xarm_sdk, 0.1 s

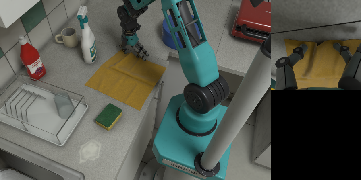R 408 -225 16, -2 1 -100, -100 7 2, 49, tips 0 -24 122, 19 85 110, 0 40 123, -19 86 108. Camera 47 579 833, 24 -58 -78, -92 -39 0
arm.set_servo_cartesian([407.6, -225.1, 16.1, 179.1, 0.3, -94.1])
arm.set_gripper_position(390)
arm.move_thumb(0.0, -23.6, 121.9)
arm.move_index(19.3, 84.9, 109.7)
arm.move_middle(0.0, 39.7, 122.7)
arm.move_ring(-19.3, 86.0, 108.4)

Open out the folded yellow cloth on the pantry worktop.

arm.set_servo_cartesian([407.7, -225.1, 15.6, 179.0, 0.3, -94.1])
arm.set_gripper_position(530)
arm.move_thumb(0.0, -41.1, 121.9)
arm.move_index(19.3, 86.1, 108.9)
arm.move_middle(0.0, 40.1, 122.7)
arm.move_ring(-19.3, 86.3, 108.2)
